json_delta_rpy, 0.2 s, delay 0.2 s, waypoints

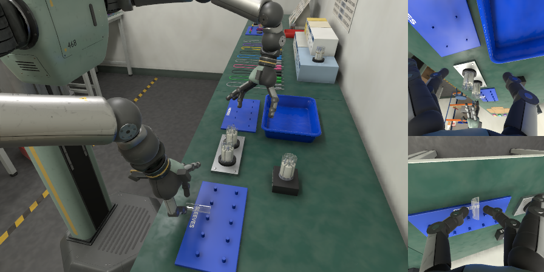R 492 -248 52, 23 27 -93, -8 96 26, 27, tips 0 -23 145, 23 101 131, 0 21 147, -23 101 130. L 630 164 106, -15 -34 -93, 92 -39 0, 105, tips 0 62 145, 23 -102 129, 0 -61 147, -23 -102 129. Base. Camera 664 -664 568, -21 79 -58, 97 24 -3

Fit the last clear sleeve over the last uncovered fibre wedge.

{"right": {"position": {"x": -0.4, "y": 0.2, "z": -0.2}, "rotation": {"roll": 0.5, "pitch": 0.2, "yaw": -2.5}, "thumb": {"thumb_x": 0.0, "thumb_y": 0.1, "thumb_z": 0.1}, "index": {"index_x": 0.0, "index_y": 1.3, "index_z": -1.4}, "middle": {"middle_x": 0.0, "middle_y": -0.9, "middle_z": -0.9}, "ring": {"ring_x": 0.0, "ring_y": 1.1, "ring_z": -1.2}}, "left": {"position": {"x": 0.2, "y": 1.0, "z": -0.1}, "grip": 0.84, "thumb": {"thumb_x": 0.0, "thumb_y": 0.4, "thumb_z": -0.1}, "index": {"index_x": 0.0, "index_y": 0.1, "index_z": 0.1}, "middle": {"middle_x": 0.0, "middle_y": -0.7, "middle_z": -0.1}, "ring": {"ring_x": 0.0, "ring_y": 0.1, "ring_z": 0.1}}, "base": {"forward": -0.1, "left": 0.2, "turn_left": 0.0}}
